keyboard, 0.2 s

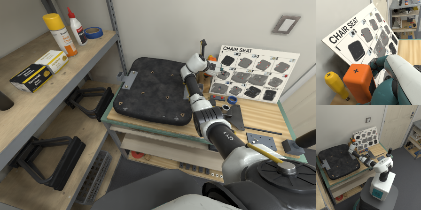R 323 490 689, 16 67 73, 98 -1 -21, 67, tips 15 6 124, 24 87 126, 6 88 125, -10 40 64, -22 40 59. Base. Head -20 50. Camera 677, 0 78 63, 100 0 0

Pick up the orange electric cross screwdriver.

> x1 ring 0 0 1 little 1 -1 1
